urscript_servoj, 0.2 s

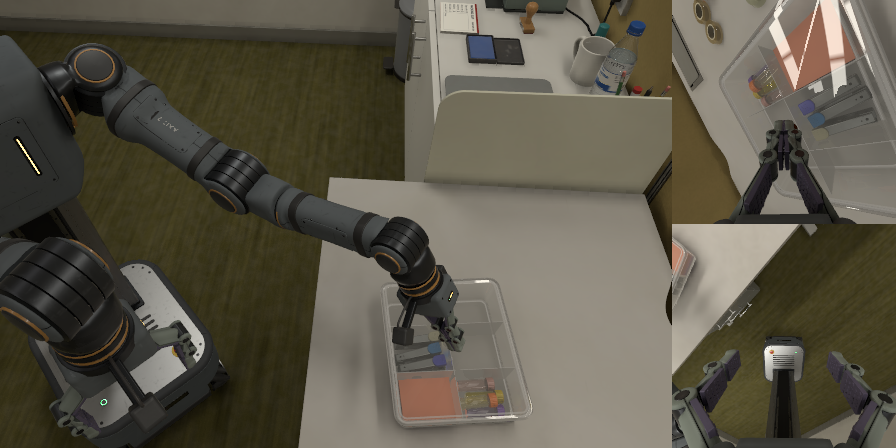R joints 110 -22 4 8 -112 23, 611 12 309, 0 0 -100, 0 -100 0, 106. L joints 61 19 45 5 -76 -82, 751 438 82, 48 19 -86, -79 -33 -51, 0. Torso joints 552. Camera 919 41 900, -47 39 -79, 65 76 0
servoj([1.9150, -0.3756, 0.0672, 0.1325, -1.9559, 0.4048]) # right
rq_move(0) # right
servoj([1.0702, 0.3265, 0.7788, 0.0856, -1.3303, -1.4261]) # left
rq_move(255) # left
set_torso([0.552])

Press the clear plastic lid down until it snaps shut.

servoj([1.8930, -0.3763, 0.1045, 0.1251, -1.9731, 0.4071]) # right
servoj([1.0634, 0.3260, 0.7658, 0.0870, -1.3119, -1.4257]) # left
